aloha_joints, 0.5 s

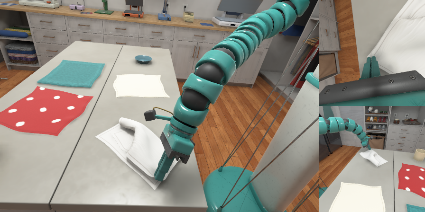R joints -22 26 -16 2 -11 -20 53, 652 391 907, 33 35 -88, 11 -94 -33, 2. Torso joints 717. Camera 701 700 1317, -8 -84 -54, -99 3 10
[-0.387, 0.450, -0.287, 0.044, -0.198, -0.354, 0.922, 0.02, 0.717]

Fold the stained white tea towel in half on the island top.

[-0.384, 0.436, -0.299, 0.060, -0.238, -0.347, 0.937, 0.23, 0.717]
